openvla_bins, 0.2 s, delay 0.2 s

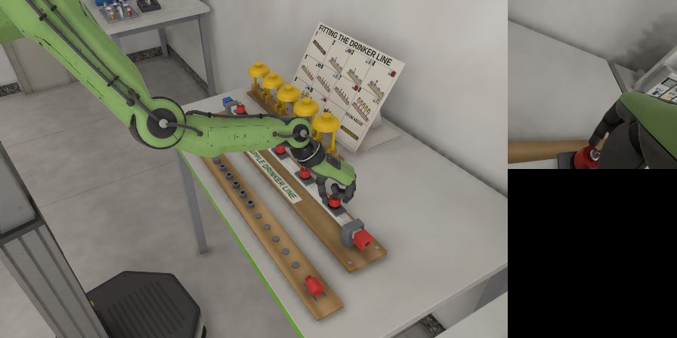R 197 70 976, 6 79 62, 99 4 -15, 19, tips 15 23 125, 15 70 125, 6 43 74, -10 40 66. Base. Camera 786, -7 -77 -63

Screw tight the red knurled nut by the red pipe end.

128 128 128 113 112 113 49 128 128 128 128 128 128 128 128 128 128 128 128 128 128 128
